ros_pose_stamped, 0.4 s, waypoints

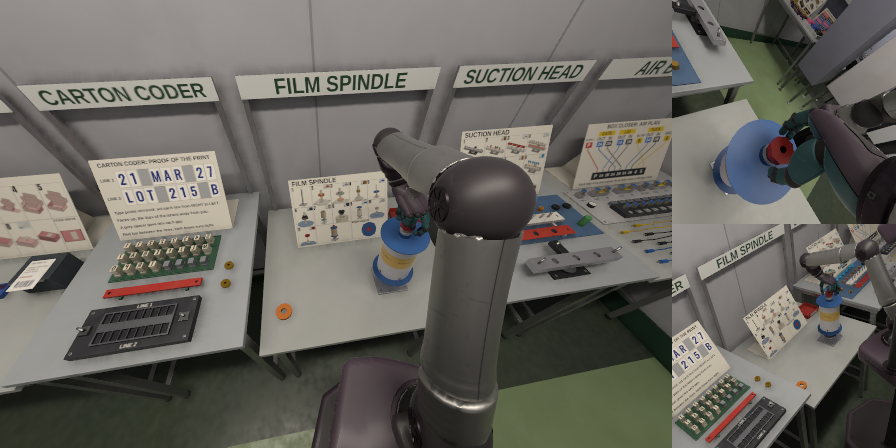R 497 61 338, 1 0 -100, -62 -78 0, 54, tips 15 12 125, 23 81 125, 7 81 125, -10 40 66, -21 40 59. Base. Head 13 48. Camera 19 172 826, 65 15 -74, 22 -98 0
pose: {position: {x: 0.4967, y: 0.0610, z: 0.3378}, orientation: {x: -0.944, y: 0.331, z: -0.003, w: 0.000}}
gripper: {position: 0.0536}
thumb: {thumb_x: 0.0150, thumb_y: 0.0124, thumb_z: 0.1247}
index: {index_x: 0.0235, index_y: 0.0808, index_z: 0.1254}
middle: {middle_x: 0.0067, middle_y: 0.0811, middle_z: 0.1254}
ring: {ring_x: -0.0100, ring_y: 0.0401, ring_z: 0.0658}
little: {little_x: -0.0212, little_y: 0.0395, little_z: 0.0591}
base: {forward: 0.0000, left: 0.0000, turn_left: 0.000}
head: {pan: 0.224, tilt: 0.838}

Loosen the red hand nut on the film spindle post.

pose: {position: {x: 0.4962, y: 0.0613, z: 0.3375}, orientation: {x: -0.911, y: 0.413, z: 0.001, w: 0.002}}
gripper: {position: 0.0533}
thumb: {thumb_x: 0.0150, thumb_y: 0.0125, thumb_z: 0.1247}
index: {index_x: 0.0235, index_y: 0.0812, index_z: 0.1255}
little: {little_x: -0.0217, little_y: 0.0396, little_z: 0.0587}
base: {forward: 0.0000, left: 0.0001, turn_left: 0.000}
head: {pan: 0.222, tilt: 0.838}
